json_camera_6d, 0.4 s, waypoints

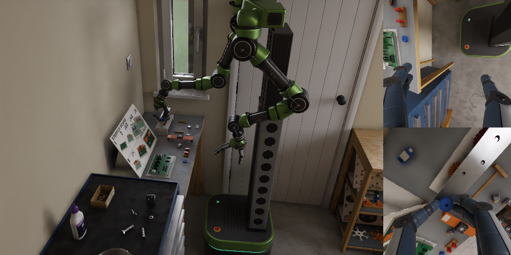R -205 -65 2338, 6 84 55, 82 -35 45, 19, tips 0 -22 145, 12 12 146, -12 16 146. L 211 168 1949, -37 71 59, 91 42 7, 126, tips 0 75 145, 12 -74 147, -12 -74 147. Base. Camera 2083, 0 -85 -52
{"right": {"position": [-0.205, -0.065, 2.338], "rotation": [-0.566, -0.425, 0.706, 0.822, -0.349, 0.449], "gripper": 0.019, "thumb": [0.000, -0.022, 0.145], "index": [0.012, 0.012, 0.146], "middle": [-0.012, 0.016, 0.146]}, "left": {"position": [0.211, 0.168, 1.949], "rotation": [0.201, -0.563, 0.802, 0.905, 0.419, 0.067], "gripper": 0.126, "thumb": [0.000, 0.075, 0.145], "index": [0.012, -0.074, 0.147], "middle": [-0.012, -0.074, 0.147]}, "base": [0.000, 0.000, 0.000]}

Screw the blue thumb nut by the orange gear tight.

{"right": {"position": [-0.205, -0.066, 2.337], "rotation": [-0.158, -0.515, 0.842, 0.987, -0.115, 0.115], "gripper": 0.004, "thumb": [0.000, -0.012, 0.141], "index": [0.012, 0.008, 0.144], "middle": [-0.012, 0.012, 0.145]}, "left": {"position": [0.211, 0.168, 1.949], "rotation": [0.201, -0.563, 0.802, 0.905, 0.420, 0.068], "gripper": 0.126, "thumb": [0.000, 0.075, 0.145], "index": [0.012, -0.074, 0.147], "middle": [-0.012, -0.074, 0.147]}, "base": [0.000, 0.000, 0.000]}
